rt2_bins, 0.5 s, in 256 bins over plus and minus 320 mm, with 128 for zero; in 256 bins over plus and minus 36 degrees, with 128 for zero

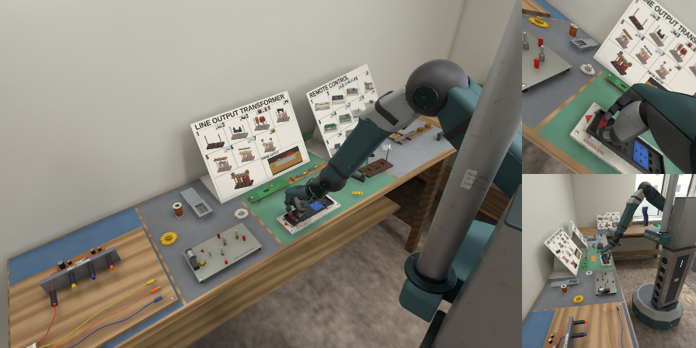R 71 595 35, -14 4 -99, 24 97 0, 9, tips 15 30 124, 15 63 126, 7 43 67. Base. Camera -524 147 785, 57 55 -61, 66 -75 -6

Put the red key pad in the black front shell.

0 128 128 128 128 128 128 216 128 125 129 128 131 128 128 128 130 128 128 128
